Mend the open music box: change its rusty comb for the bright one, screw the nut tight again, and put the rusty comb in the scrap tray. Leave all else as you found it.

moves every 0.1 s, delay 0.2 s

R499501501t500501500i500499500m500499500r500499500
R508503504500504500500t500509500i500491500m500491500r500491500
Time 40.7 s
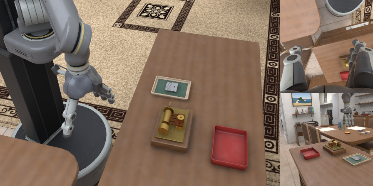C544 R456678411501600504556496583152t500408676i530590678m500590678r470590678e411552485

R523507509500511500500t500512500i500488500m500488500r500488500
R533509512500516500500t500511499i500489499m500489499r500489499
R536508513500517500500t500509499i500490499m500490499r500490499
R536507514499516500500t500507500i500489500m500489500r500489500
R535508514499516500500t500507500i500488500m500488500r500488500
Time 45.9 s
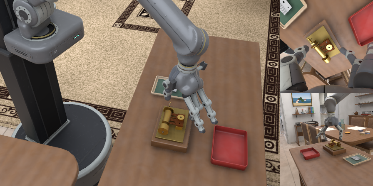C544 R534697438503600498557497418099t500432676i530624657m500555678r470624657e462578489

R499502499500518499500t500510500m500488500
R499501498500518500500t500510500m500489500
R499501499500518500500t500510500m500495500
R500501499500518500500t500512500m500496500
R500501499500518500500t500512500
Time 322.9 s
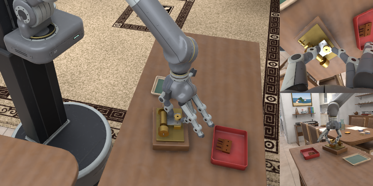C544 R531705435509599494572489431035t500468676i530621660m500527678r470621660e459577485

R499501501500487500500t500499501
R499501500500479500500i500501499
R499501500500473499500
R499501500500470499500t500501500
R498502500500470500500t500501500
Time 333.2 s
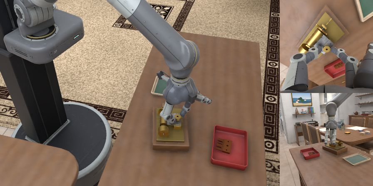C544 R532705432508599507581489558025t500475676i530624657m500523678r470625657e451580469

Rt500505500m500499500
Rt500509496i500497502m500485494r500498502
Rt500518492i500493506m500471486r500495505
Rt500525487i500493506m500460478r500491508
Rt500525488i500492506m500461480r500491507
Rt500525488i500492506r500492506
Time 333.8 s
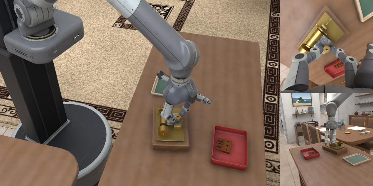C544 R532705432508599507581489558018t500479676i530620660m500520678r470622659e451580469

R500500501500499499500i500492506r500492506
Ri500492505r500492505
Ri500492505r500492505
R500500501500501499500i500492505r500494504
R499500500500503499500i500492505r500493504
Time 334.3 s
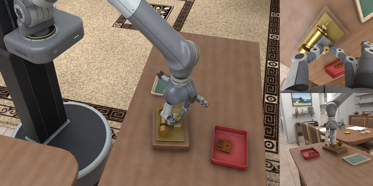C544 R532705432507599507581490558017t500479675i530610668m500519677r470611668e451580469

R499501500501505499500i500492504
R499500501501508499500r500497502
R499500501500510499500r500497501
R499501501499510500500i500496501
R498501501500509500500
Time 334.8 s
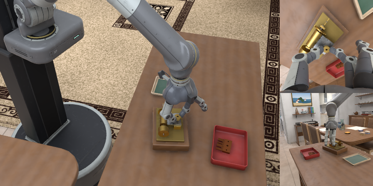C544 R532705432508599507585489551016t500480675i530598675m500519677r470601674e451580470

R498501501500507500500r500497501
R498501501500505500500r500496502
hold
hold
hold
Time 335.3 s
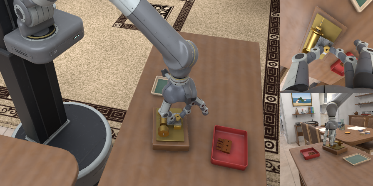C544 R531705432509599506592489537016t500480675i530594676m500519677r470596676e452579471

R499501501
R499501501500502500500
R499501501500505500500
R499501501500508500500
R499501501500512500500
R499501501500514499500
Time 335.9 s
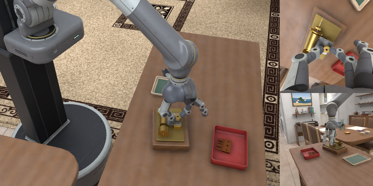C544 R531705432510599505593489534016t500480675i530594676m500520677r470595676e452579472

R499501501500514499500
R499501501500514500500
R499501501500515500500
R499501502500513500500
R499500502500510500500
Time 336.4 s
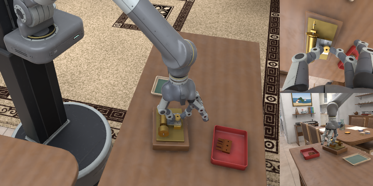C544 R531705433511599503599489509016t500480675i530594676m500519677r470595676e453578474

R499500501500506500500
hold
hold
R499501501500503500500
R500501501500507500500
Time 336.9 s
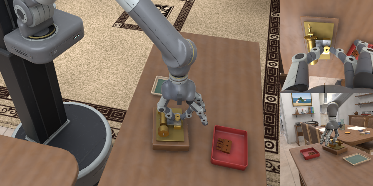C544 R531705433511599501599489493016t500480675i530594676m500519677r470595676e454578476

R500500501500510500500
R500500501500513500500e512508505
R500500502499514500500
R499500502499514500500
R499501501500514500500
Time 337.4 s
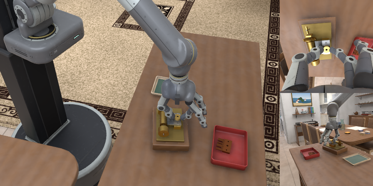C544 R531705434511599500597489479016t500480675i530594676m500519677r470595676e455577478

R500501501500513500500
R500501501500511500500
R499501501500508499500
hold
R500501501500501500500
